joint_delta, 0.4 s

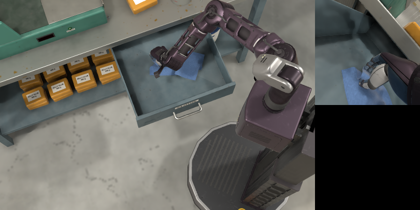R joints 69 31 -121 82 28 -59 121, 521 -184 734, 0 0 -100, 87 -50 0, 31, tips 12 17 105, 18 60 106, 4 61 105, -11 61 102, -24 60 92. Torso joints 700. Camera 147 504 2571, 15 -27 -95, -91 -41 -3

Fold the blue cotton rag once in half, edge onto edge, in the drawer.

R500500500500500500500484t500509500i500490500m500492500r500493500l501492500
